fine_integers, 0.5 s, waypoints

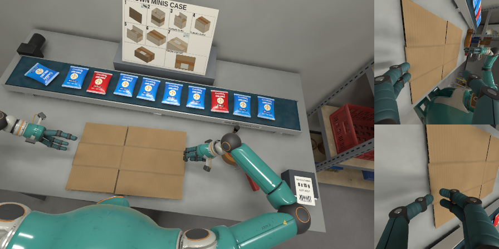R 408 -216 846, -3 52 -85, -3 85 52, 11, tips 0 -15 143, 12 13 145, -12 13 145. L 389 279 886, 3 -82 -57, 3 -57 82, 103, tips 0 61 146, 12 -60 147, -12 -60 147. Base. Camera 92 -134 1745, 47 -5 -88, 11 -99 11
40758,-21632,84578,516,-30039,-8432,1096,0,-1473,14342,1151,1333,14509,-1152,1333,14509,38919,27880,88556,21774,477,147,10336,0,6051,14595,1152,-5994,14702,-1151,-5995,14702,0,0,0

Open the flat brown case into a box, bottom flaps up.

40580,-19174,80782,520,-30071,-8435,2037,0,-1922,14556,1151,1835,14671,-1151,1835,14671,39096,25654,84556,21789,497,188,10349,0,6072,14590,1152,-6032,14695,-1151,-6033,14695,-16,-12,0
